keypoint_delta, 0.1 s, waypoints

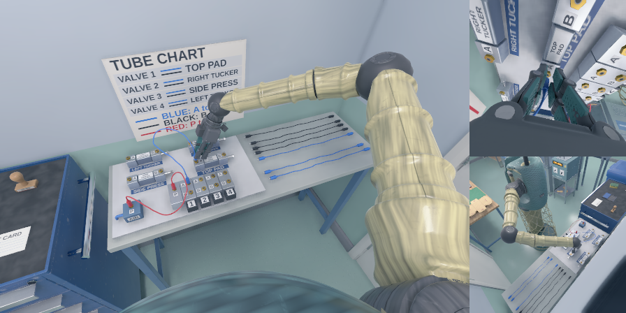R -141 668 640, -38 91 -16, 35 -2 -94, 14. Base. Head -18 47. Camera 764, 0 73 68, 100 0 0

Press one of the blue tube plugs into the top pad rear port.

R499514498505500489496500514 B501500500 E502500
